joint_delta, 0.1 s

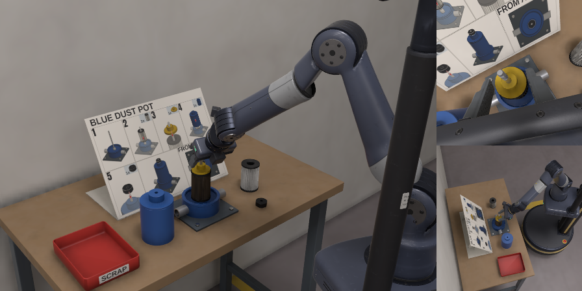R joints -44 39 89 -53 27 -103, 525 340 169, 63 11 -77, 17 -98 0, 52. Torso joints 512. Camera -720 712 866, 85 -28 -45, -31 -95 2

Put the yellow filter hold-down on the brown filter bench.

R505515491490493508500
